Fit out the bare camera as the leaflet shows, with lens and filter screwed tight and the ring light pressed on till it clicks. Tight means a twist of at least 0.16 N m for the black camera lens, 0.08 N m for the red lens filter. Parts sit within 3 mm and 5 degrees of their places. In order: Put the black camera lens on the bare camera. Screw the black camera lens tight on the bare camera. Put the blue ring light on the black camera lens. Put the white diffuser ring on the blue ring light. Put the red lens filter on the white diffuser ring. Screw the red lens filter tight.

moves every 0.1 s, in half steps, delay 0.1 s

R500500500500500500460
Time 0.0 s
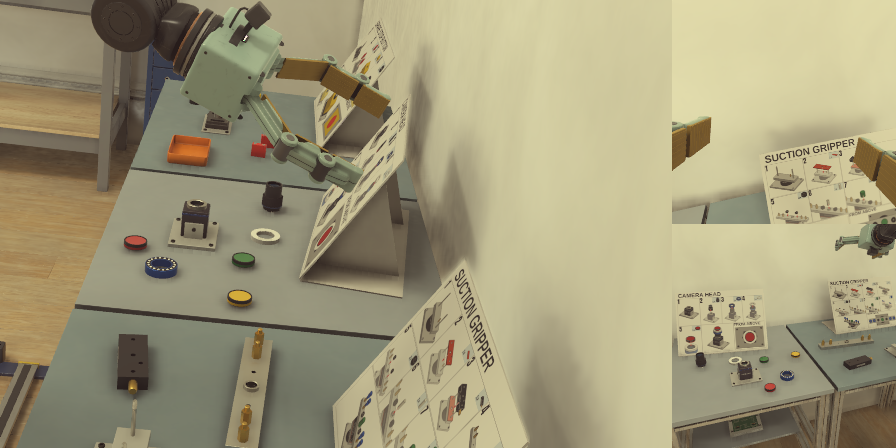C524 R526604554593536490481521404176e388473546

R498506514500500500460
R495516538500500500460
R491526568500500500460
R489534586500500500460
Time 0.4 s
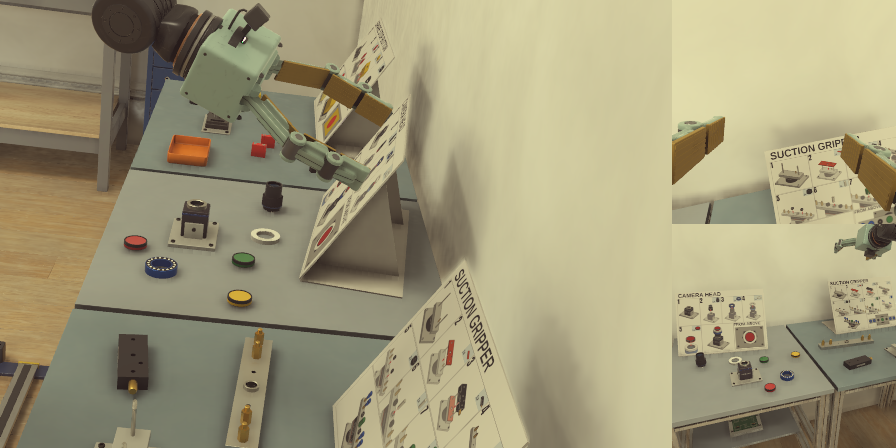C524 R524608564593536489481522404129e391475551

R487538598500500500460
R489540602498498500460
R489538602498498500463
R489538602498498500500
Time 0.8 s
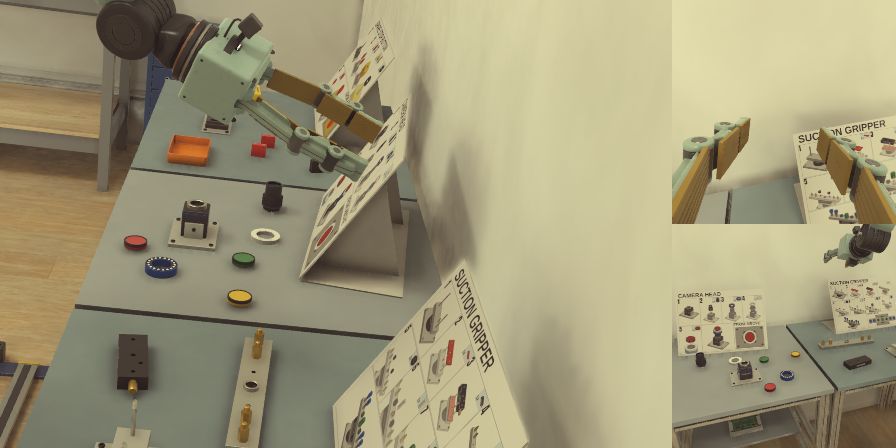C524 R522616583593536489480520404078e399480566

R489540604496496504500
R487540602496494512500
R487538600498494518500
R487538602498494520500
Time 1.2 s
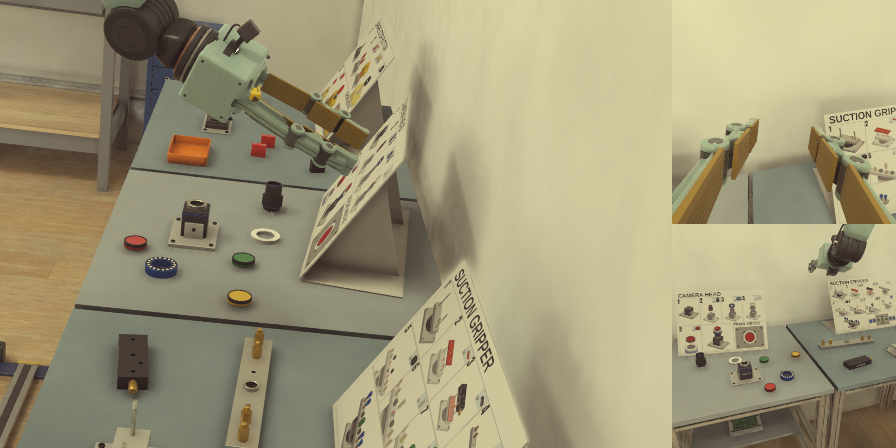C524 R519624605590541489480516403070e401484580

R487540604498494522500
R487540604498494524500
R487538602498492526500
R489540602500492528500
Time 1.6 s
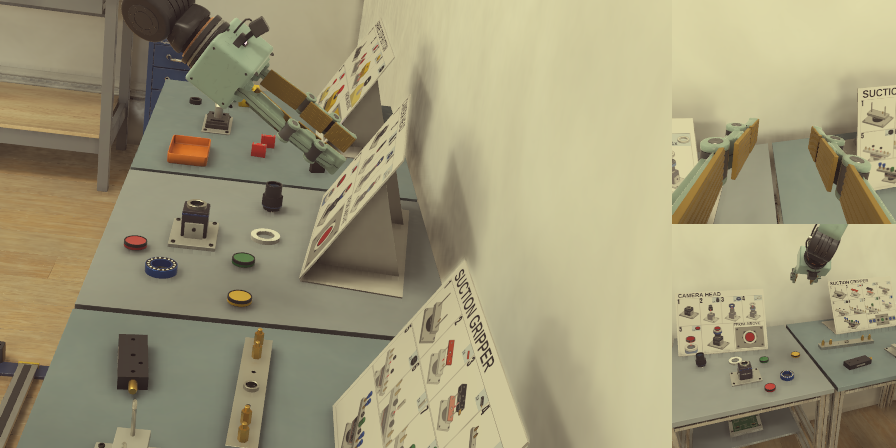C524 R516633627583555489480509402070e401488591

R487538602500492530500
R487538604500492530500
R489538602500490530500
R489538602502490530500
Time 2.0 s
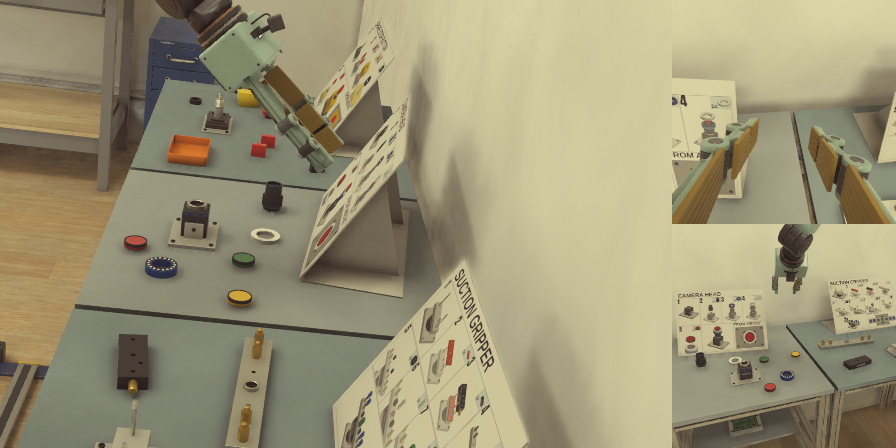C524 R513642649570571490483503402070e403493600

R489538602504490530500
R489538604504490530500
R491540600502490530500
R489540600504492530500
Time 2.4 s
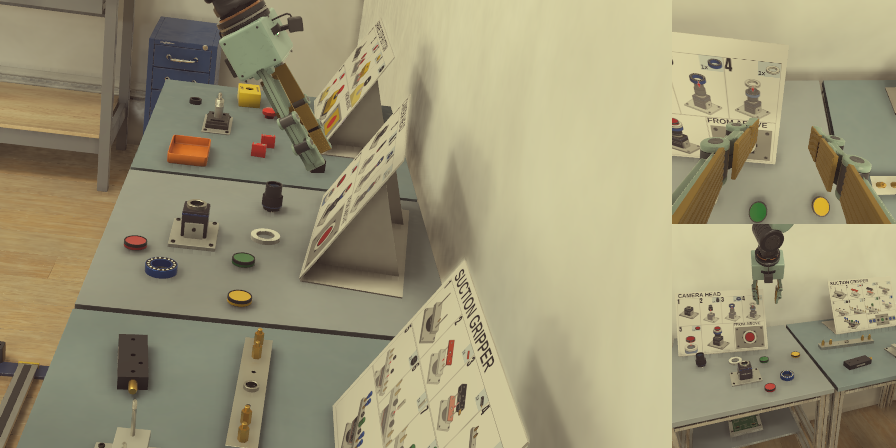C524 R510650671554584492487499401070e408501610

R489540602504492530500
R491538602504490530500
R491540600506490528500
R491540598506492528500
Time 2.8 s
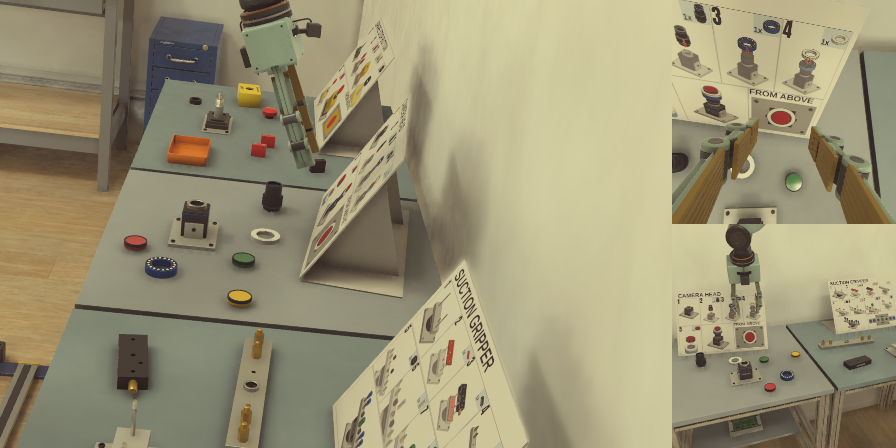C524 R506660696532594494493496400070e416513623

R489540600506494526500
R491540600506494526500
R489540600508494524500
R491542600508494522500
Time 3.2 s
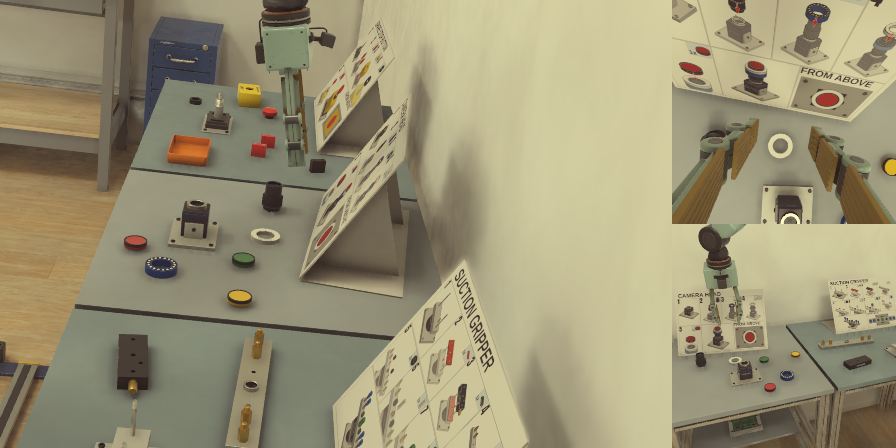C524 R504667716516599496497496400070e425531636

R491542600508496520500
R491542600508498518500
R493542594506500516500
R493544588506500510500
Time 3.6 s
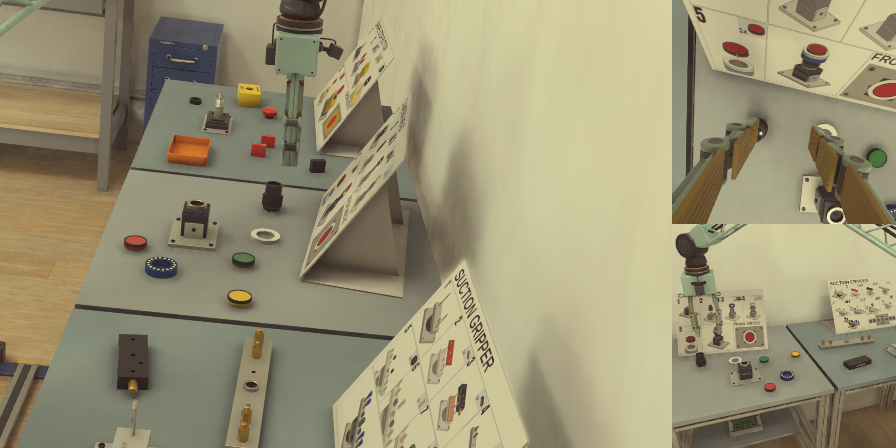C524 R500676737502600498499498400070e432553650

R497548568506500506500
R497546540
R504532516
R504514504
